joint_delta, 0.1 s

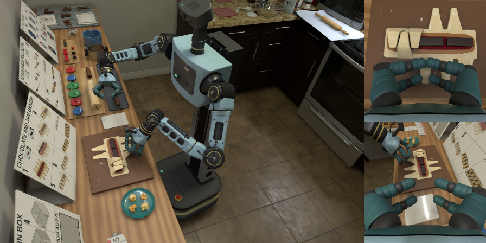R joints 14 53 -13 122 94 -61 53, 459 -128 166, 31 81 -50, 93 -36 0, 29, tips 19 -23 109, 19 23 109, -19 23 109, -19 -23 109. L joints 22 36 -44 128 18 -87 135, 465 119 49, 58 -10 -81, -18 -98 0, 0, tips 19 8 105, 19 -6 104, -19 -13 108, -19 14 108. Torso joints 712. Base. Camera 759 940 1076, -42 -59 -69, -86 51 8

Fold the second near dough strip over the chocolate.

R501499499498501499499501t500500500i500500500m500501499r500499499 L611411525373645353445500t500500499i500502499m500509494r500491494 B500500500
